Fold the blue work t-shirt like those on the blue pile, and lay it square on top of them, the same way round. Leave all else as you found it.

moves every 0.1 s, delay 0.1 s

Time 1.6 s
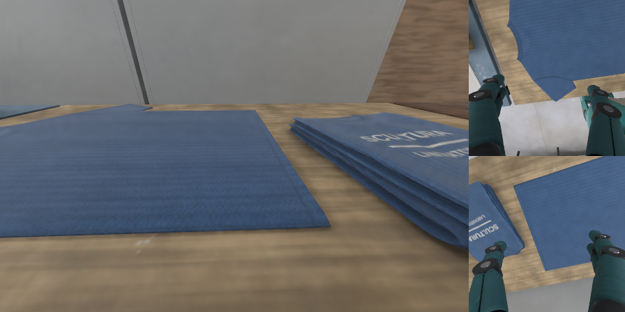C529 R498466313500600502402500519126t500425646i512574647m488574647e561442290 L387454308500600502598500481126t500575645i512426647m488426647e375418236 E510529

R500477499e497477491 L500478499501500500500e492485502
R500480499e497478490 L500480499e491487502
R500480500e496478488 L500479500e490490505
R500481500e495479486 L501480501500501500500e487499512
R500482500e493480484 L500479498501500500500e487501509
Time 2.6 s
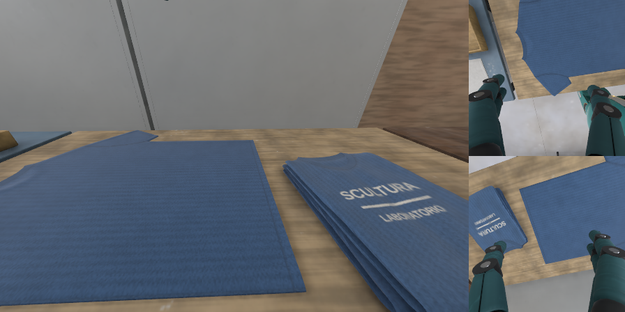C529 R498479312500600500402500519126t500425646i512574647m488574647e555451276 L386460302502600508598500482126t500575645i512426647m488426647e365441237 E510529

Le501498500
hold
hold
E491502
E467508
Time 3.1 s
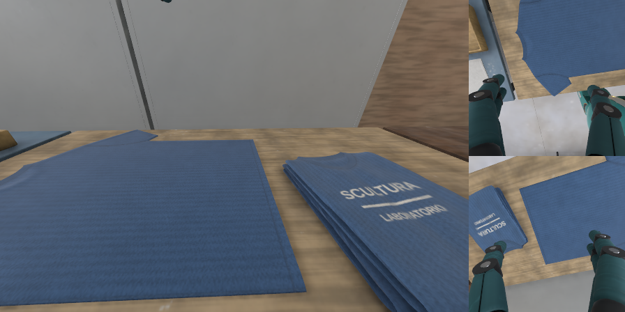C529 R498478312500600500402500518126t500425646i512574647m488574647e555451277 L386459301502600508598500482126t500575645i512426647m488426647e365440236 E510529

E434516
E401525
E377531
E367533
E372532
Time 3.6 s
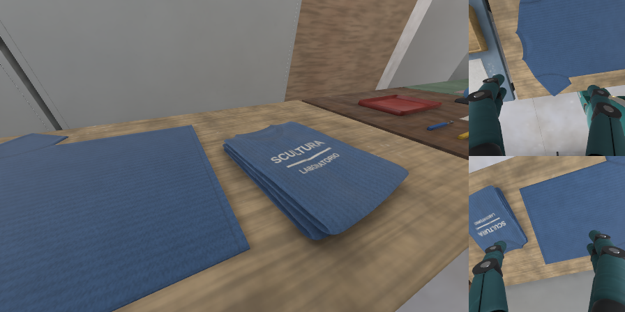C536 R458475301500600500405500469126t500425646i512574647m488574647e526448298 L365456238497600508595500532126t500575645i512426647m488426647e378438171 E481536

E393527
E426519
hold
hold
hold
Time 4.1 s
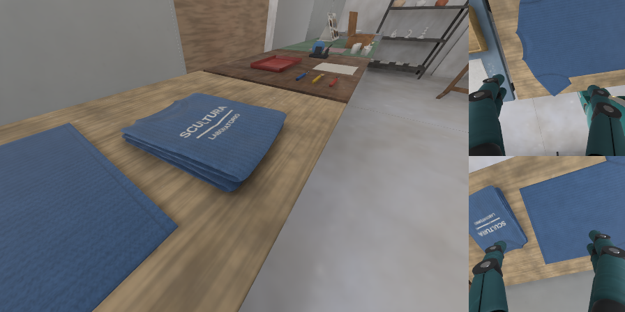C542 R434473280500600500424500435126t500425646i512574647m488574647e497446303 L372454186494600507575500566126t500575645i512426647m488426647e410436129 E458542

hold
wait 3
E506500
E524500
E552500
E584500
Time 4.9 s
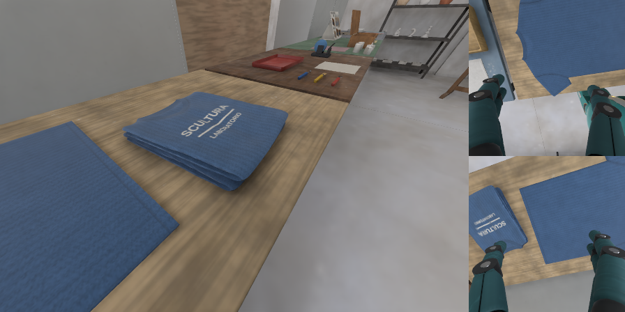C542 R438473285500600500419500441126t500425646i512574647m488574647e503446303 L369454197495600507580500560126t500575645i512426647m488426647e402436137 E463542

E614500
E638500
E654500
E661500
E659500
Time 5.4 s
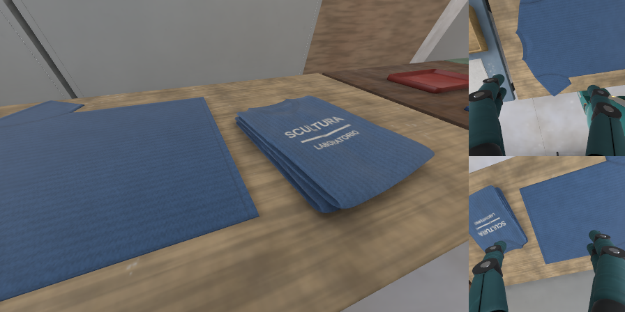C542 R489473313500600500400500508126t500425646i512574647m488574647e550446284 L379454291501600509600500492126t500575645i512426647m488426647e365436224 E504542

E649500
E631500
E605500
E573500
hold
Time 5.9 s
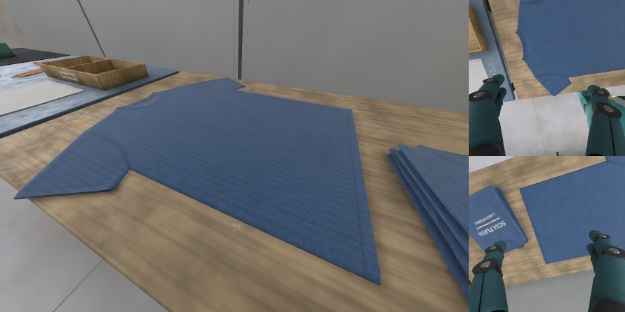C542 R543473302500600500427500568126t500425646i512574647m488574647e573446241 L443454353506600506573500432126t500575645i512426647m488426647e390436310 E542542

hold
hold
hold
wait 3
B498501500
B490507500
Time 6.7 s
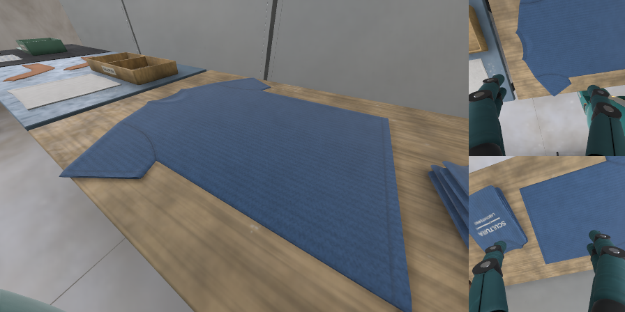C542 R547473299500600500431500573126t500425646i512574647m488574647e573446237 L451454357506600506569500428126t500575645i512426647m488426647e395436316 E546542

B477515500
B465523500
B457528500
B454530499
B456528499
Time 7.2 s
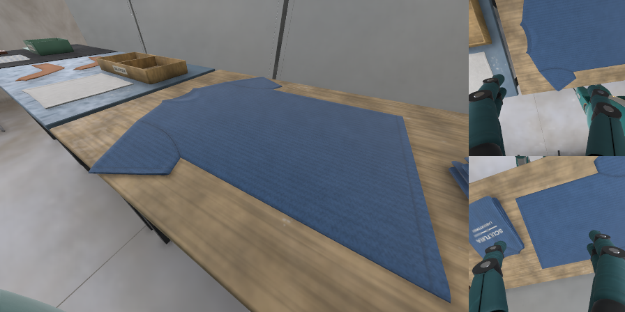C542 R547473299500600500431500573126t500425646i512574647m488574647e570446236 L451454357506600506569500428126t500575645i512426647m488426647e393436316 E546542

B464523499
B475516500
B488508500
hold
hold
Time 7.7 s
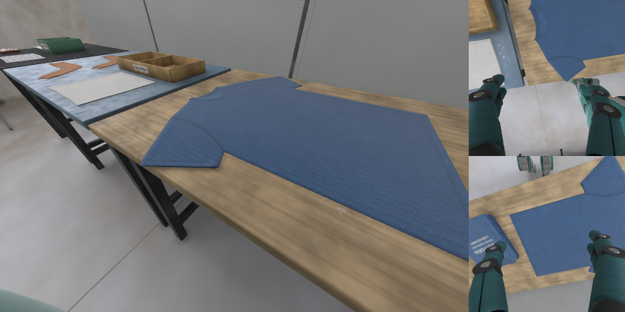C542 R547473299501600500431500573126t500425646i512574647m488574647e574446237 L451454357507600506569500428126t500575645i512426647m488426647e397436317 E546542

hold
hold
hold
hold
hold
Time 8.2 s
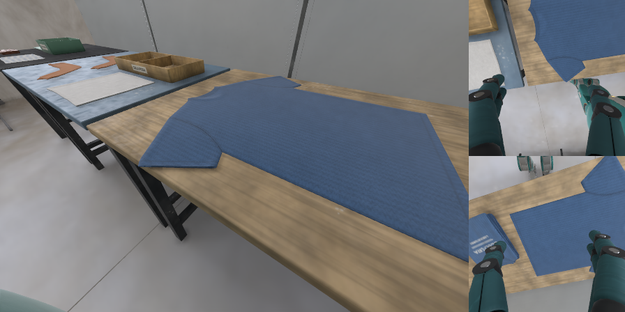C542 R547473299500600500431500573126t500425646i512574647m488574647e573446237 L451454357507600506569500428126t500575645i512426647m488426647e396436316 E546542

hold
E486502
E460505
E431508
E415510
